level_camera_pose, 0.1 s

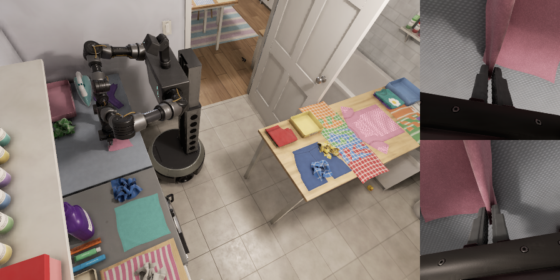R -600 1322 1026, -16 99 -7, -91 -17 -37, 8. L -515 1321 828, -16 99 -7, 91 17 38, 8. Base. Camera 2238, 8 83 56, 100 -9 0
R350830506484599493409483463008 L371830457484599493591517538008 B500500500

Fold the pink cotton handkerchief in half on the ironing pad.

R356830509481598493410480463008 L377830459481598492590521538008
